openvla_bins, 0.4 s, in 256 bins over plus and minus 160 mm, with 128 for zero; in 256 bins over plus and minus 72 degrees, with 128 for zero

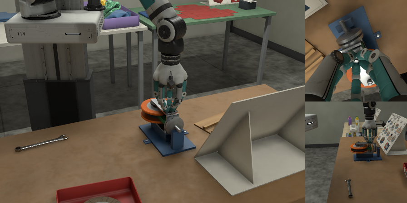R 54 14 1166, 0 90 44, -57 -36 74, 11, tips 0 -13 148, 14 -4 148, 8 11 148, -8 11 147, -13 -4 147. Camera 664, 1 -89 -45

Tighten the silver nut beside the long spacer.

128 130 129 128 128 128 0 128 133 125 121 130 123 124 123 124 132 123 124 135 130 123
